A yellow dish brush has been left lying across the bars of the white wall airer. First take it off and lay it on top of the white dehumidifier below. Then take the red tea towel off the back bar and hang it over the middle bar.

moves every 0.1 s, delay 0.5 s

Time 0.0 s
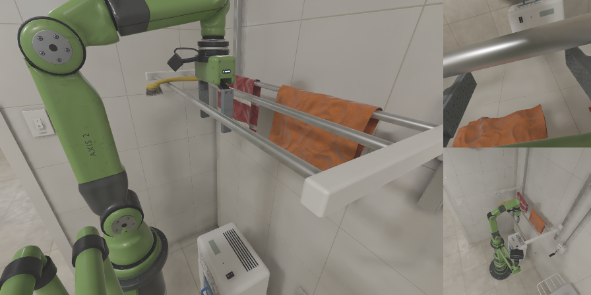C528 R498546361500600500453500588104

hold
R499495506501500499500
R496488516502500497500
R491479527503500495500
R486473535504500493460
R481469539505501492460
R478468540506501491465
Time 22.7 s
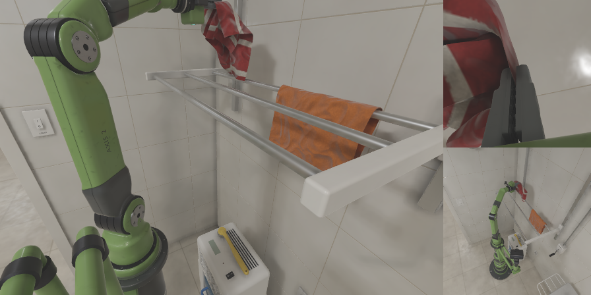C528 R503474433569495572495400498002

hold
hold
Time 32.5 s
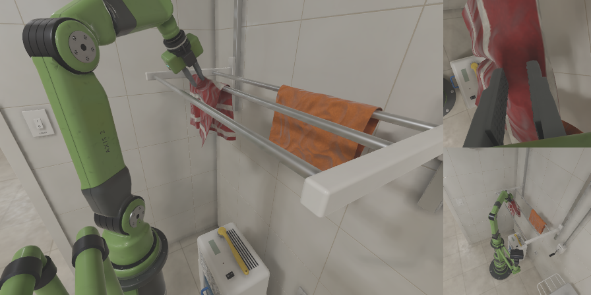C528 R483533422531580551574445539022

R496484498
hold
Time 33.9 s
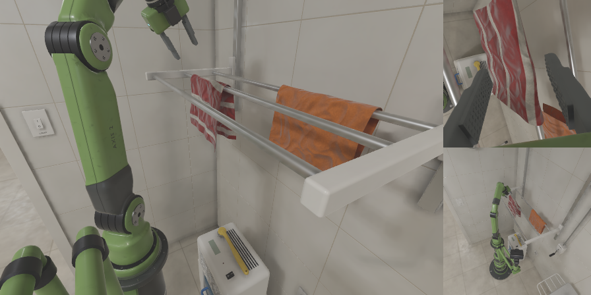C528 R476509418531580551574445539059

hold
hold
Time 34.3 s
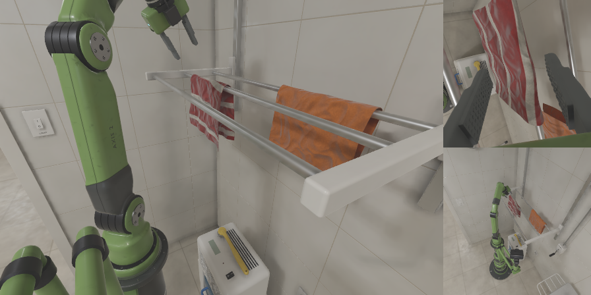C528 R476509418531580551574445539059

hold
hold
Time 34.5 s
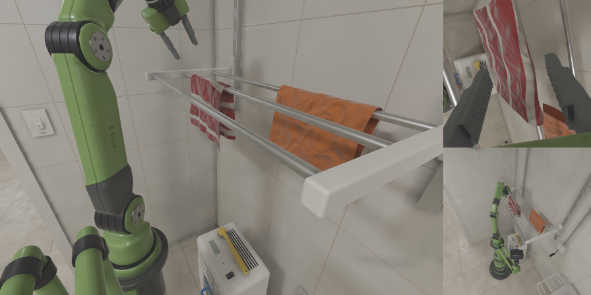C528 R476509418531580551574445539059

hold
hold
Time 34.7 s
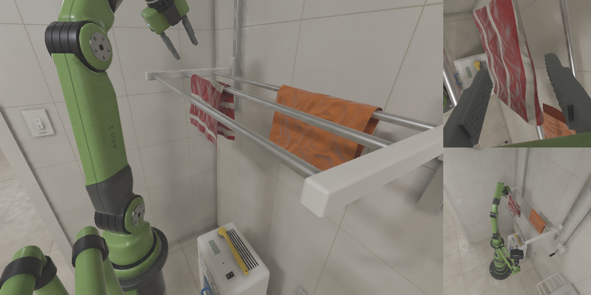C528 R476509418531580551574445539059

hold
hold
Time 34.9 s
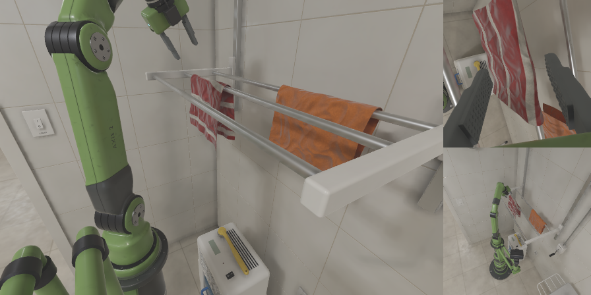C528 R476509418531580551574445539059

hold
hold
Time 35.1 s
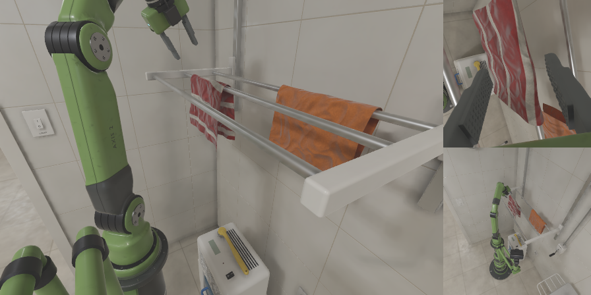C528 R476509418531580551574445539059

hold
hold
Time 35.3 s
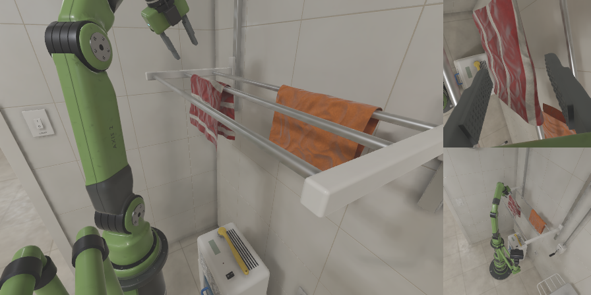C528 R476509418531580551574445539059

hold
hold
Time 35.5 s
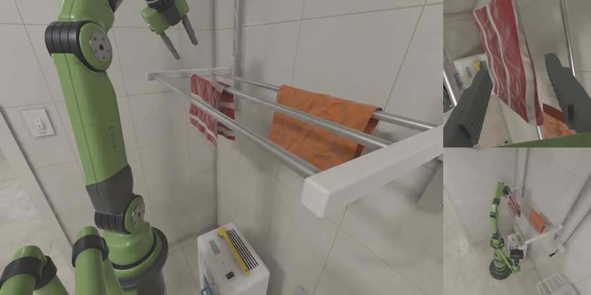C528 R476509418531580551574445539059

done
